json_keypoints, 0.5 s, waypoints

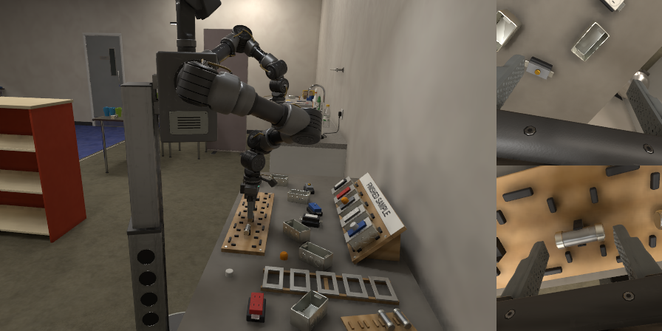R 286 -22 61, 0 0 -100, -33 -94 0, 70. L 501 386 318, 0 0 -100, 0 100 0, 110. Base. Camera 8 -1212 619, 20 94 -29, 98 -21 2
{"right": {"points": [286.6, -22.4, 180.9, 301.4, 20.4, 61.1, 271.4, -64.2, 60.8]}, "left": {"points": [501.3, 386.6, 438.2, 501.1, 451.5, 318.1, 501.2, 321.5, 318.3]}, "base": [0.0, 0.0, 0.000]}

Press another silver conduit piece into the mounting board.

{"right": {"points": [286.6, -22.2, 202.9, 301.4, 20.4, 83.0, 271.4, -64.2, 82.8]}, "left": {"points": [500.9, 385.9, 438.5, 500.7, 450.9, 318.5, 500.7, 320.9, 318.6]}}
